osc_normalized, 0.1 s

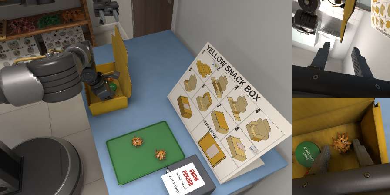R 583 -63 821, 37 0 -93, 0 -100 0, 48. L 651 175 1062, 1 -100 0, 100 1 -9, 45. Base. Camera 543 -665 1528, 20 61 -77, 95 -31 0

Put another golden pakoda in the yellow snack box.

[-0.003, -0.003, 0.037, 0.000, 0.000, 0.000, 0.04, 0.000, 0.000, 0.000, 0.000, 0.000, 0.000, 0.18, 0.000, 0.000, 0.000]
